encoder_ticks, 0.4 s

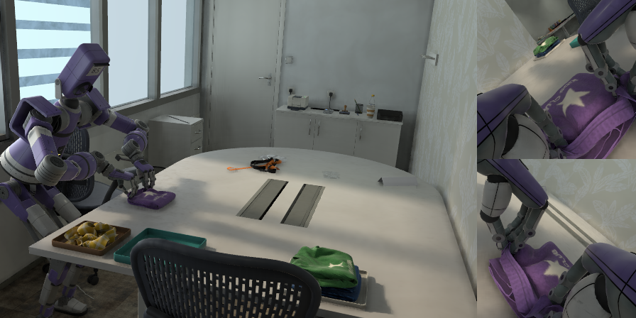R joints 92 44 -96 135 2 -73 81, 432 -25 39, 26 11 -96, 88 38 28, 3, tips 16 36 124, 22 52 126, 3 55 125, -13 49 123. L joints 76 59 -76 134 9 -54 63, 451 92 38, 25 -13 -96, -85 44 -28, 0, tips 14 -41 123, 20 -55 126, 2 -49 126, -13 -47 122. Torso joints 333. Base. Camera 1463 -1882 782, -27 93 -26, 96 29 6
3089,2545,954,3588,2068,1219,2964,3,16,36,124,22,52,126,3,55,125,-13,49,123,2914,2714,1184,3576,2152,1428,2762,0,14,-41,123,20,-55,126,2,-49,126,-13,-47,122,333,0,0,2048

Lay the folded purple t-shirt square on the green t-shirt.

3101,2564,956,3615,2024,1219,2977,0,19,68,110,18,30,116,5,45,121,-13,47,122,2901,2730,1212,3602,2107,1433,2793,0,18,-68,110,19,-34,117,5,-40,120,-13,-47,122,333,0,0,2048
